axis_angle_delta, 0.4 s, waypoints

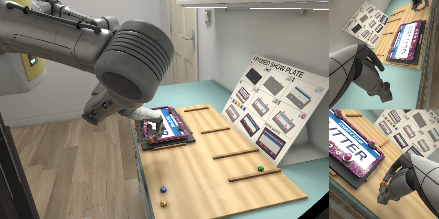R 446 -116 73, 0 0 -100, 98 18 0, 3, tips 18 39 122, 18 68 123, 7 49 68, -11 47 60. L 431 386 211, 0 0 -100, -71 71 0, 18, tips 16 -27 122, 17 -75 124, 7 -47 80, -11 -43 72. Base. Camera 364 -862 500, 17 91 -39, 98 -21 -7

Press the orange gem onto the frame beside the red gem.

right position: 0.3 14.5 0.8; rotation: 0.04 -0.91 0.41 0.2; gripper: 0.0; thumb: -0.1 0.6 -0.2; index: 0.1 -0.7 -0.2; middle: 0.0 0.0 0.0; ring: 0.0 0.0 0.0
left position: 0.0 0.0 0.0; gripper: 1.8; thumb: 0.0 0.0 0.0; index: -0.1 0.0 0.0; middle: 0.0 0.0 0.1; ring: 0.0 0.0 0.0
base: 0.0 0.0 0.0
